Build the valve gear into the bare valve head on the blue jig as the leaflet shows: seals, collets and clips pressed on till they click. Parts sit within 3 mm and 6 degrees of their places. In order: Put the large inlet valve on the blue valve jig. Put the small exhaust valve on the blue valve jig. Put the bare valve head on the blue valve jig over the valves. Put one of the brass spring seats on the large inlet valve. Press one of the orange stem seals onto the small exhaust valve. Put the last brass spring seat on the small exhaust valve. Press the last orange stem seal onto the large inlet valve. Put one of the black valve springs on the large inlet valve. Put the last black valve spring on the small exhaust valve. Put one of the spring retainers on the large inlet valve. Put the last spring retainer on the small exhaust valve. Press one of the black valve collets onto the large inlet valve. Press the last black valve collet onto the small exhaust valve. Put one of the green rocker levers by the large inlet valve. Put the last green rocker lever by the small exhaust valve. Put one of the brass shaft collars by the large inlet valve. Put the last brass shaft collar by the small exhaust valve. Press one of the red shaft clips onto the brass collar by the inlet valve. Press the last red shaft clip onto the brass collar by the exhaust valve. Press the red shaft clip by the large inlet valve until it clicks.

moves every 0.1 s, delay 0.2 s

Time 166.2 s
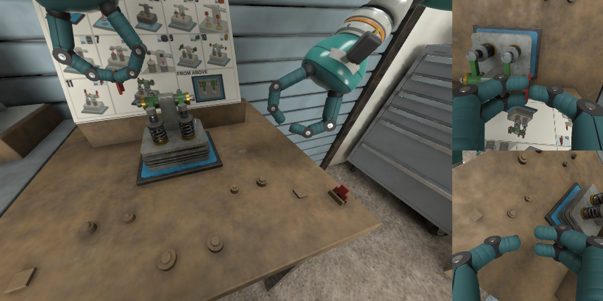C540 R530540304454586480412458524015t500483630i512515631m488515631e622486279 L457522318505600501405505469000t500509629i512493630m488493631e410476258 E483540

R533511472516477480500 L501504503
R533515473513478481500
R529520477510481483500 L500500500501500499500t500495497i500505498m500505496
R523524481507484486500
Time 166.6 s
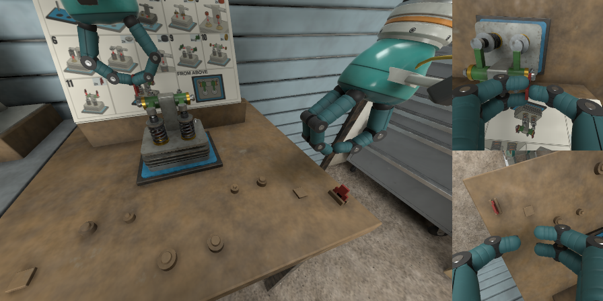C540 R545545293485599494402484485015t500483630i512515631m488515631e626479277 L458524320505600502405505469000t500509629i512493630m488493631e412477260 E483540

R513520488504490491500
R505513495501496495500
R501506499500499498500
R500502500
